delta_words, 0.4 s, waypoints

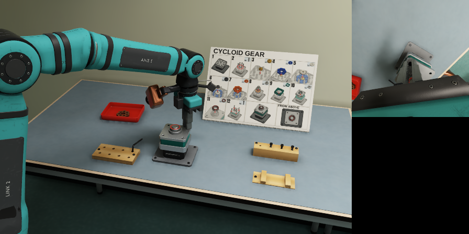R 35 639 1077, 0 100 0, 48 0 -88, 9. Camera 749, 0 49 87, 100 1 0

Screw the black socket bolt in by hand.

R down 1 cw 34 close 9
